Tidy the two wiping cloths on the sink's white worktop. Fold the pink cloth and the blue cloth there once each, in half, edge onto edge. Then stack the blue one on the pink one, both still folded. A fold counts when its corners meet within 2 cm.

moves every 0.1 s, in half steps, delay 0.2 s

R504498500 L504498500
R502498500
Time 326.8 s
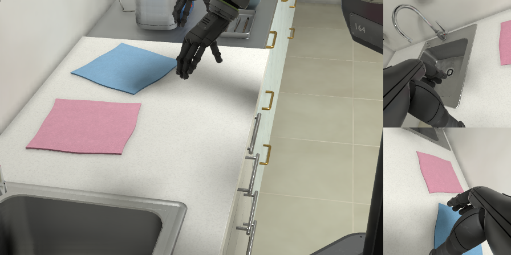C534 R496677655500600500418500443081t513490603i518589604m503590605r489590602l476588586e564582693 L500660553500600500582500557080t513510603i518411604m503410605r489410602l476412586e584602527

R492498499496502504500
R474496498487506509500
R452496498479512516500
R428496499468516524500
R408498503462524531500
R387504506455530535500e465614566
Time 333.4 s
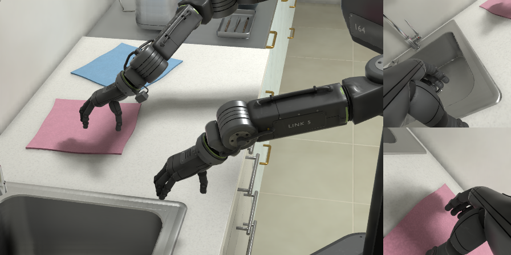C534 R440712574484599500401484497066t513500605i518578605m503579605r490579602l476579590e512653636 L492700497496599512600504500065t513500605i518422605m503422605r490420602l477420590e590646505

R504514500
R504514502
R502514502
R502514502
R504514500
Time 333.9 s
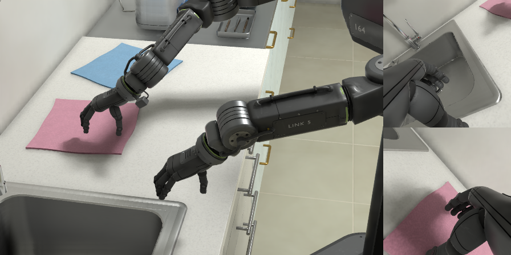C534 R440715574484599500401484497066t513500605i518578605m503579605r490579602l476579590e512654635 L492700497496599512600504500065t513500605i518422605m503422605r490420602l477420590e590646505

R504514500
R504514500
R504514500
R504514500
R504514500
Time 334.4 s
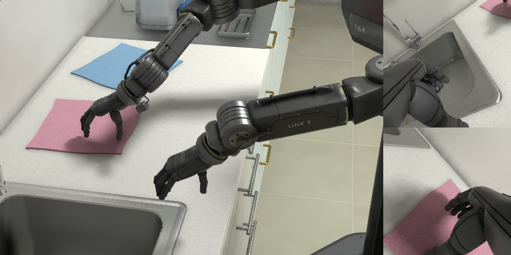C534 R439718574484599500401484497066t513500605i518578605m503579605r490579602l476579590e513656634 L492700497496599512600504500065t513500605i518422605m503422605r490420602l477420590e590646505

R504498500
hold
hold
hold
R502498502t501498499
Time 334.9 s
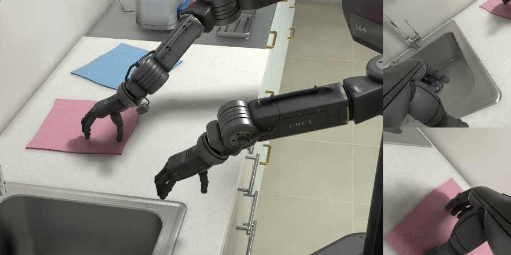C534 R440719574485599500401485497064t512501605i518578605m503579605r490579602l476579590e513657634 L492700497496599512600504500065t513500605i518422605m503422605r490420602l477420590e590646505

hold
R504498500
R519500491500496502500t501499500
R538502481500492502500
R561502468500486502500
R579502458500480502500
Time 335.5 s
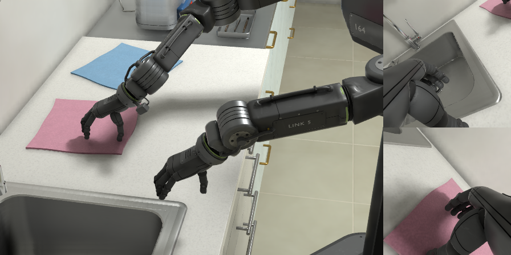C534 R440719573484599500401484497066t512500604i518578605m503579605r490579602l476579590e513657634 L492700497496599512600504500065t513500605i518422605m503422605r490420602l477420590e590646505

R592504453500478500500t502498500
R596504449500476500500
R598504447500476500500
R598506445500474500500
R600506445500474500500
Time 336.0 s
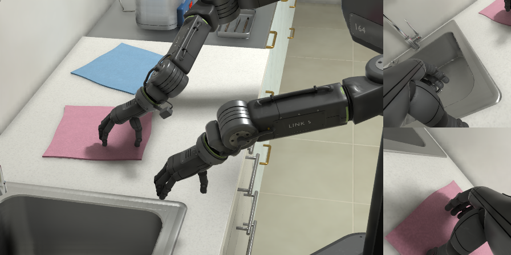C534 R453719566483599498402483486065t512501604i518578605m503579605r490579602l476579590e513658638 L492700497496599512600504500065t513500605i518422605m503422605r490420602l477420590e590646505

R600506445500474500500t502497500
R600506445500476500500t503496500
R600506445500476500500
R602506445500476500500
R602506447500474500500t504496500
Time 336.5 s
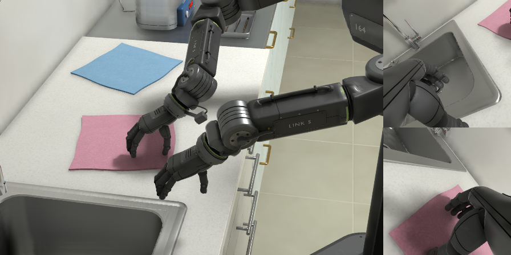C534 R471719555484599495406483470064t512501604i518578605m503579605r490579602l476579590e513659637 L492700497496599512600504500065t513500605i518422605m503422605r490420602l477420590e590646505

R598506449500476500500
R594506453498478500500t504495500
R581506458498480500500
R569506465498484500500t505496500
R548506478
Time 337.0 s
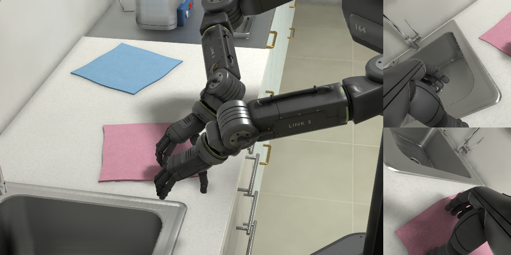C534 R490719545485599493412484455065t511500604i518578605m503579605r490579602l476579590e515662633 L492700497496599512600504500065t513500605i518422605m503422605r490420602l477420590e590646505

R527506488500494502500t506498500
hold
hold
hold
hold
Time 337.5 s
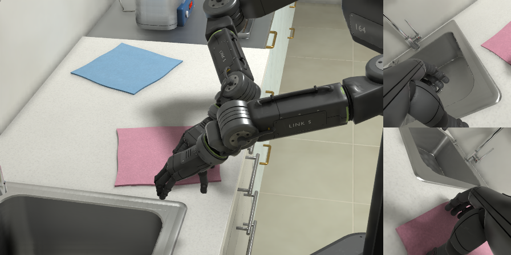C534 R498719541486599492416484449067t512499605i518578605m503579605r490579602l476579590e516663631 L492700497496599512600504500065t513500605i518422605m503422605r490420602l477420590e590646505

R499486508498506498500t506499500 L496500528
R493468519496514496500 L488502555500498500500
R476458546494524494500e487480535 L477508587500496500500
R460456573493530491500t499501500e486476557 L472516606500494500500
R448466600493534489500t496502500e486476577 L469522616500494500500
R439478614493536487500t496502500 L469530620500494500500
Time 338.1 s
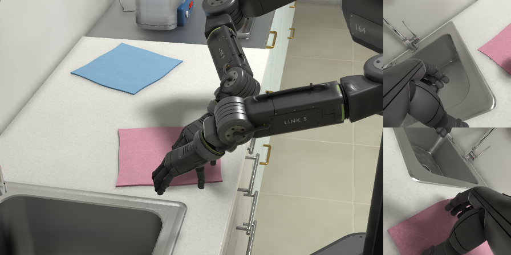C534 R497716543488599492413485453068t517498605i518578605m503579605r490579602l476579590e515662633 L490700503497599512600503501065t513500605i518422605m503422605r490420602l477420590e589645506

R437490618493536487500t497501500 L469538616500494500500
R439502616495536488500 L472544610500494500500
R444514608495532490500 L474548600
R449522598497530490500e507492567 L477552591500496502500
R456526583497524492500 L482552575e475546570
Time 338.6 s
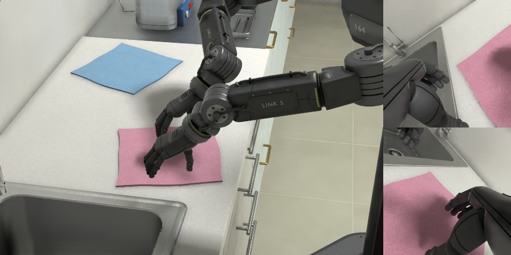C534 R486712563493599489404491475066t513500605i518578605m503579605r490579602l476579590e513659650 L484706525496599512600503505065t513500605i518422605m503422605r490420602l477420590e582647515

R465526568496520494500 L488548559e483548563
R479520545498514496500 L495534538
L501520520
hold
hold
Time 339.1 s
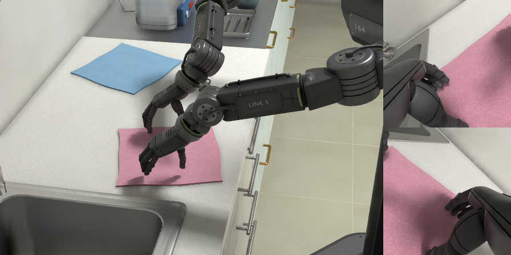C534 R478717579497599487400496491066t513500605i518578605m503579605r490579602l476579590e515658660 L479716539496599512600503507065t513500605i518422605m503422605r490420602l477420590e577654527

hold
hold
hold
hold
L510496501
hold
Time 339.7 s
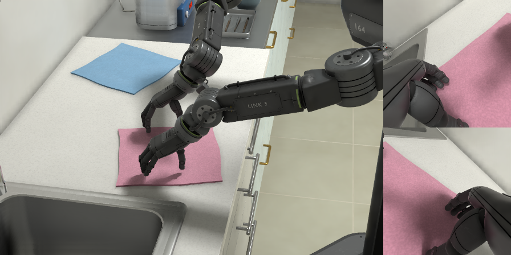C534 R477718580497599487400496493066t513500605i518578605m503579605r490579602l476579590e515658661 L479717540496599512600504507065t513500605i518422605m503422605r490420602l477420590e577655529

hold
L508496499
hold
hold
hold
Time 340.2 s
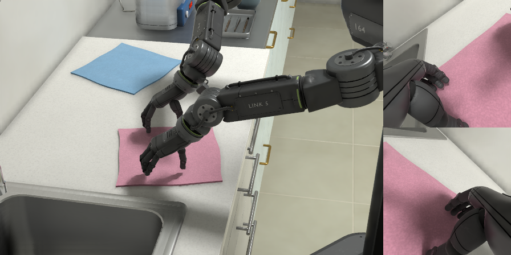C534 R477718580497599487400496493066t513500605i518578605m503579605r490579602l476579590e515658661 L480717540495599511600504507065t513500605i518422605m503422605r490420602l477420590e577654527

R502500500t500498500i500502500m500502500r500502500l500502499 L504500500t500502500i500498501m500498500r500498500l500498499
R498506502 L500508502500498500500
R496512502502498500500 L498516502i500499500r500499500
R496518502 L498520504
R498520500 L502520504
R500518500 L504516502
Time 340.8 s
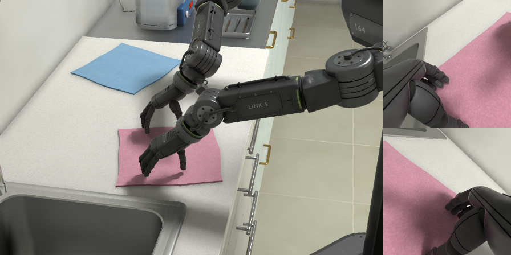C534 R476718580497599487400496493069t513498605i518580605m503580605r490581602l477579590e515658661 L479718540496599512600504508069t513502605i518420606m503420605r489419602l477419589e577655529

R502514498 L506512502
L504508500
R502510498 L504506500
R502508500
R502506500
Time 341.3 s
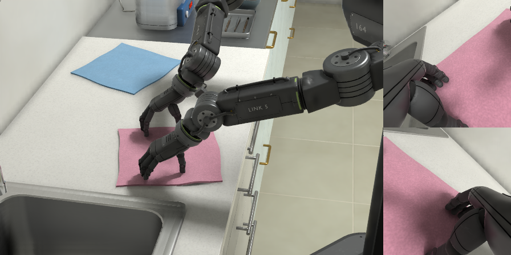C534 R476720580498599488400497492070t513498604i518580605m503581605r490581602l477579590e515659660 L479720541496599511600504508069t512501605i518420605m503419605r489419602l477418589e576657533

Rt500501500
Lt501501499
hold
hold
hold
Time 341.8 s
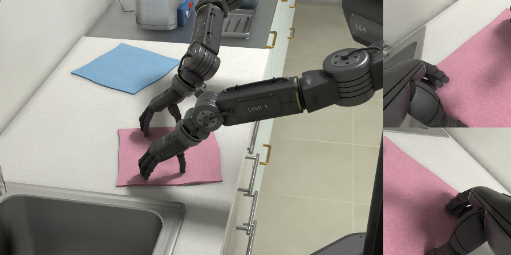C534 R476720580498599488400497492070t513498604i518580605m503581605r490581602l477579590e515659660 L479720541496599511600503508070t512502604i518420605m503419605r489419602l477418589e576657533

hold
Rt500505501i500497500m500496501r500497500l500496501 Lt501494501i500504500m500504500r500503500
Rt500506500i500496500m500495500r500495500l500495502 Lt501492501i500505500m500505500r500505500l500501501
Ri500496500r500495500l500495501 Li500505500m500505500r500505500
Rt500506500i500496500m500495500r500495500l500496500 Li500505500m500505500r500505500l500502501
Rt500507500i500496500m500495500r500495500 Lt500493500i500505500m500505500r500505500l500505502
Rt500508501i500496500r500495500l500496500 Li500505500m500505500r500505500
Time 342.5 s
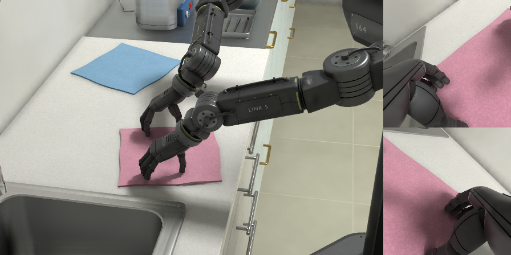C534 R476720580498599488400497492065t513499604i518576605m503578605r490577602l477574592e515659660 L479720541496599511600503508063t513500604i518424605m503422605r490423602l477419589e576657533

Ri500496500m500495500r500495500l500496500 L502506500t500494500i500505500m500505500r500505500l500505501
Rt499507501i500495500m500495501r500495500l500496500 Lt500493500i500505500m500505500r500505500l500505501
Ri500495500m500495500r500495500l500496500 Li500505500m500505500r500505500l500505500
Rt499505500i500495500m500495500r500495500l500496500 Lt500493500i500505500m500505500r500505500l500505500
Ri500495500m500495500r500495500l500496500 Li500505500m500505501r500505500l500504500
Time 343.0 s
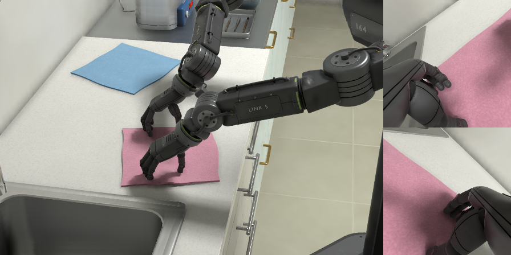C534 R476720580498599488400497492056t513503604i518570605m504572605r490569602l477567592e515659660 L479720541496599511600503508053t513496604i518432605m504428605r490431602l477427592e576657533

Rt500505500i500495500m500495500r500495500l500496500 Lt500493501i500505500m500505501r500505500l500504500
Rt500506500i500495500m500495500r500495500l500496500 Li500505500m500505500r500505500l500505500
Ri500494500m500495500r500495500l500496500 Li500505500m500505500r500505500
Rt499506500i500494500m500495500r500495500l500495500 Lt500495500i500505500m500505500r500505500l500504500
Rt499507500i500494500m500496500r500495500l500495500 Lt500495500i500505500m500505500r500505500l500505500
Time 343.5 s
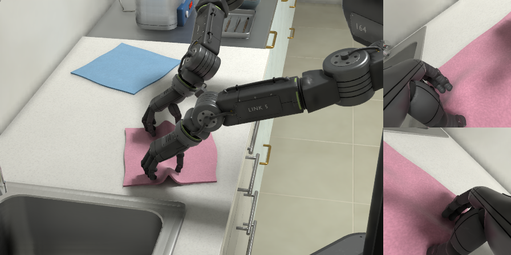C534 R476720580498599488400497492047t513504604i518562605m504566605r490562602l477561592e515659660 L479720541496599511600504508041t513491605i518440605m504434605r490439602l477434592e576657533

Ri500494500m500496500r500495500l500495500 Lt500494500i500505500m500505500r500505500
Rt500507500i500494499m500496500r500495500l500494500 Lt499494500i500506500m500505500r500505500l500505500
Rt500507500i500494499m500496500r500494500l500495500 Lt499493500i500506500r500505500l500505500
Rt500508500i500494500m500496501r500494500l500494500 Lt500493500i500506500m500504501r500505500l500505500
Rm500496500r500494500l500494500 L504506498t500493499i500506499m500504500r500505500l500505500
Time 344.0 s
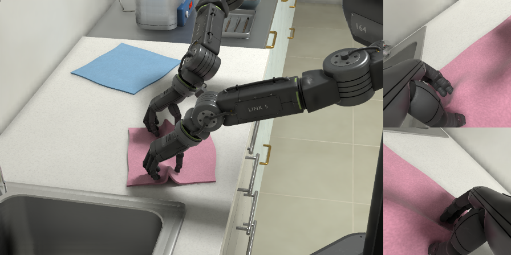C534 R476720580498599488400497492036t513508604i518553605m504560605r490555602l477553592e515659660 L479720541496599511600503508032t513489605i518447606m504441605r490446602l477441592e576657533

Rt499507500i500496500m500496500r500494500l500494500 Lt500492499i500507499m500505500r500505500l500505500
Rt499507500i500494500m500496500r500494499l500494500 Lt500492500i500506500m500505500r500505500l500505500
Rt499507500m500496501r500494499l500494500 Lt499493500i500505500m500504500r500505500l500505500
R502506500t499508500i500494499m500496501r500494500 Lt499493500i500506499m500504501r500506500l500506500
Rt499508500i500494498m500496500r500495500 Lt499491499i500505498m499504500r500506500l500506500
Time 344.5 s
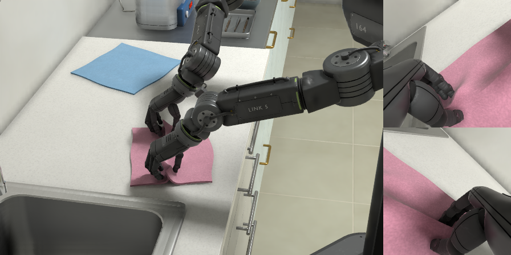C534 R476720580497599488400496492022t513515604i518546606m504553605r490546603l476544592e515659660 L479720541496599511600504508019t513483605i518455606m504447605r490454602l477449592e576657533

Rt499508500m500495500r500495500 Lt499495499m499505500l500506500
Rt500509499m500496500 Lm500505500r500503499l500506500
Rt500504499m500496500 Lm500505500
Rm500495500 Lt500486497i499502499m500502498r500499500l501500500
L504506500t502470490i498510495m501506496r500499500l501499500
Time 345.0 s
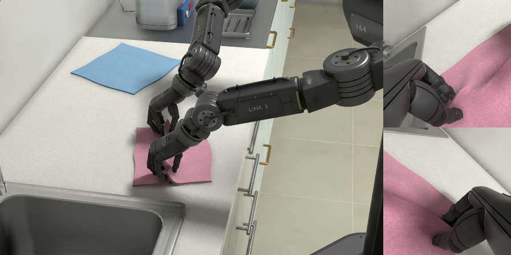C534 R476720580497599488400496492011t513520605i518540605m504547605r490539603l476539592e515659660 L479720541495599511600504508013t513482605i518460605m503452606r489461603l476458592e576657533

R502506500t500514497m500498498l500501500 Lt504458481i498517491m501510495
Rt502529490i498490495m500495496 L504504498t505459478i497519489m501510495
Rt504541481i498483491m500491495 L504504498i497520489m500507497r500502500l500501500
Rt505542478i496481489m500489495 Lt505461478i497521488m500507497
Li497522488
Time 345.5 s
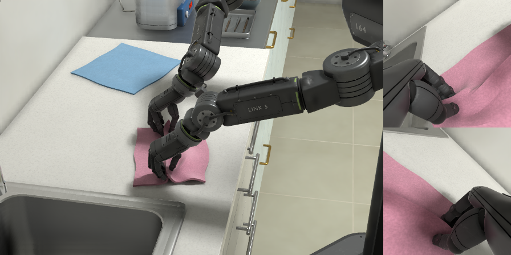C534 R476720580497599488400496492007t513522604i519539604m504545604r490538602l477540592e515659660 L479720541495599511600504508002t513474604i518460605m504459602r489459603l477459592e576657533

Rt505539478i496478487m501492496 Li497522487m501507497
Rm502492497 Lt505460478m501508497
Lt505459477
Rt505539478 Li496522487m499508496
hold
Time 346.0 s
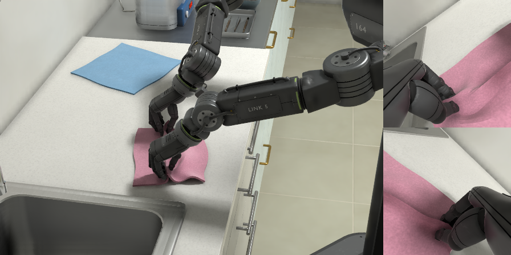C534 R476720580497599488400496492001t513528604i518541605m504541604r490538602l476540592e515659660 L479720541495599511600504508001t514474604i518460605m505460603r489460603l477460592e576657533

hold
Lt505459476m500509495
R502496500t505539477m498490495 L504496498500500498500
R502478502 L504478498
R500456502500500498500i496476486 L504454496
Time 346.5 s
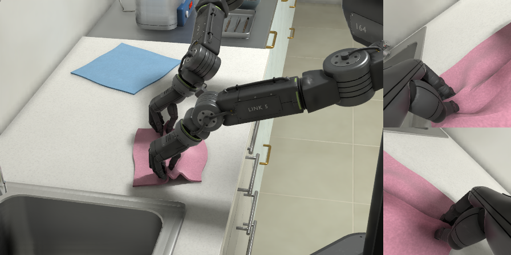C534 R476720580497599488400496492001t514528604i518541605m506542604r490538602l476540592e515659660 L479720541495599511600504508001t514473604i518460605m504460603r489460603l477460592e576657533

R502432502 L504430496502500498500
R504418500500502500500t505539477m502490495 L505416492502502500500
R505414492500506504500 L503412486502506504500
R501416480499510508500e487466481 L496416476499510510500
R497420464501512512500e481456458 L487422459499512514500
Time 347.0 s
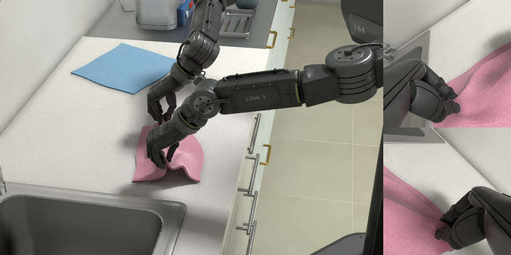C534 R476711580498599488400497493000t513529604i518541605m503541604r490538602l476540592e515656662 L479710540497599512600503508001t514473604i518460605m504460603r489461603l477460592e577652528

R495430456501512514500e480448448 L481430452499512514500
R495442454501510514500m501489494e482450447 L482444450499510512500
R497458466499508510500e487458457 L487460463499506510500
R499474480 L494476477500504506500
hold
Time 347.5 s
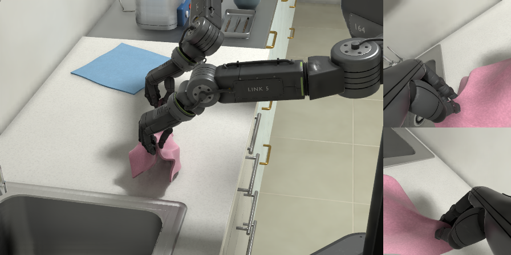C534 R474697574489599488401489500000t513529604i518541605m503541605r490538602l476540592e512648655 L475697533490599512600510501001t514473604i518460605m504460603r489461603l477460592e577647524

hold
hold
hold
hold
Rt505539477
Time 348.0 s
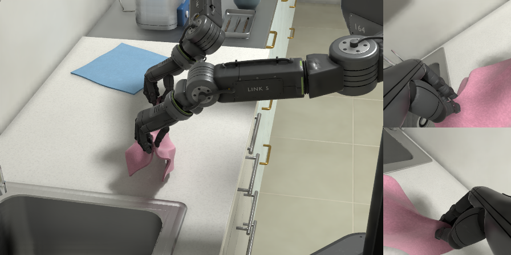C534 R474695572488599488401488501000t513529604i518541605m503541605r490538602l476540592e511645652 L473695531488599512599512500001t514473604i518460605m504460604r489461603l477460592e576647526

hold
hold
hold
hold
hold
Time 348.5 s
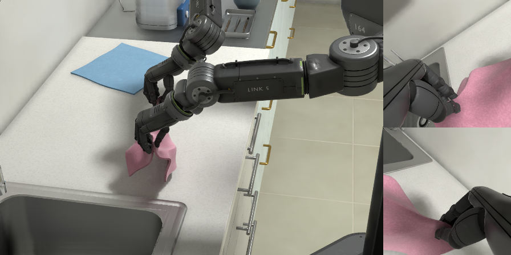C534 R474695572488599488401488501000t513529604i518541605m503541605r490538602l476540592e511645652 L473695531488599512599512500001t514473604i518460605m504460604r489461603l477460592e576647526

hold
hold
hold
hold
hold
